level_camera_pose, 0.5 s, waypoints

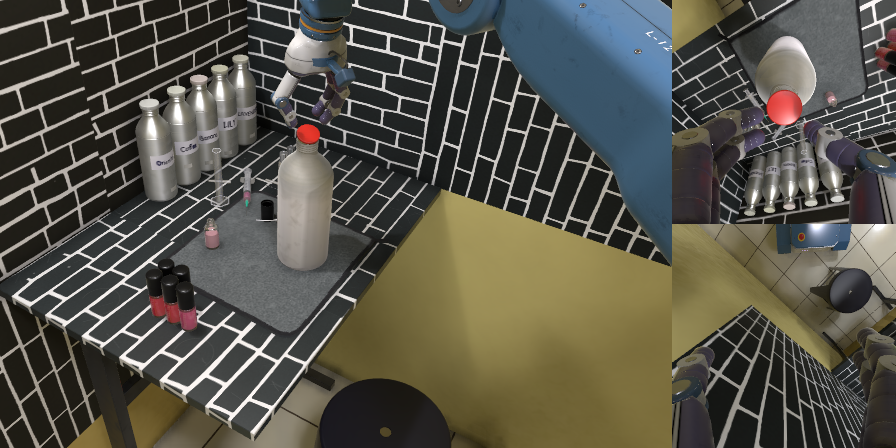R 595 260 783, 0 100 0, -96 0 -28, 126, tips 0 -75 146, 12 74 147, -12 74 147. L -18 412 818, -9 98 19, -84 2 -54, 36, tips 0 27 145, 12 -26 146, -12 -25 146. Camera 703, 4 61 80, 100 -7 0
R649565446500600500404500472126t500500500i500500500m500500500 L496603454491598519416502446036t500500500i500500500m500500500

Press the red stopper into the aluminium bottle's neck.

L495602454489597522428508431021t500493500i500507500m500509500
